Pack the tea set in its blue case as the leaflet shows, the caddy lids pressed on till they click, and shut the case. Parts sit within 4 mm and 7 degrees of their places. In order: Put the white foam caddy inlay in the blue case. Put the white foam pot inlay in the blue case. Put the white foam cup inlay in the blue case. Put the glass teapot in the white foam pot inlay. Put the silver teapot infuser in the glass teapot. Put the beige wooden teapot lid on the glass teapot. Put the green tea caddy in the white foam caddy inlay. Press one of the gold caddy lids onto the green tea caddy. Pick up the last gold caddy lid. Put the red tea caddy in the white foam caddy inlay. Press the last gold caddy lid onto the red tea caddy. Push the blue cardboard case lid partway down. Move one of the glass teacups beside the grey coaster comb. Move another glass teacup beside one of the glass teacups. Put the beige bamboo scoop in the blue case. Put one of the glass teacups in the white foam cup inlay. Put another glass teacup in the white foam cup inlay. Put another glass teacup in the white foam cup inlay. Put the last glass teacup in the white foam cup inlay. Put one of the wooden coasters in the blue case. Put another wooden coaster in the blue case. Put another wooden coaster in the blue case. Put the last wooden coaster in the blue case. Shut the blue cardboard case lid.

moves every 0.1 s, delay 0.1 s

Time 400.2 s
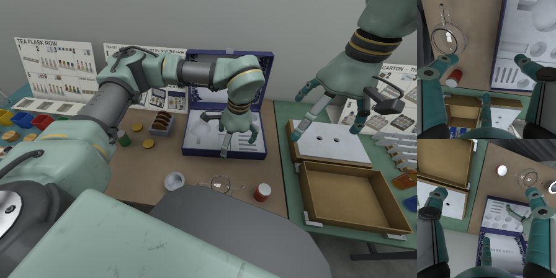C552 R565571316500600500407500537142t500418647i571541647m429541647e618526272 L522612331501600500451501587117t500566647i557467647m443467647e453558345 E522552

L495500486500521500500
L495500486500521500500
L495500486500521500500
L494501485500522500500
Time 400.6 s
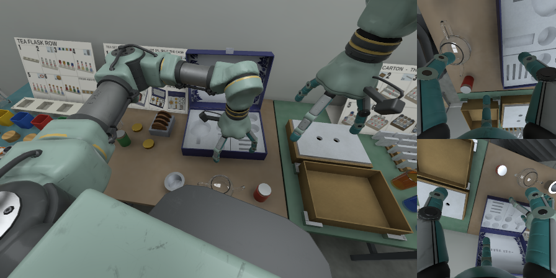C552 R565571316500600500407500537142t500418647i571541647m429541647e618526272 L520613326500600500474500597123t500570647i560466647m440466647e453556345 E522552

L495501485500522500500
L495501486500522500500
L495500486500521500500
L495499486500521500500
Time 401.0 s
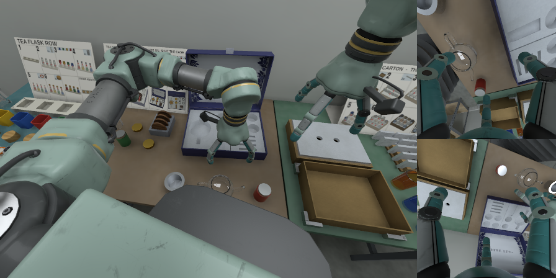C552 R565571316500600500407500537142t500418647i571541647m429541647e618526272 L519614322500600500497500600123t500570647i560466647m440466647e452555345 E522552

L495499486500521500500
L495500486500522501500
L495501486500522501500
L496500486500522500500
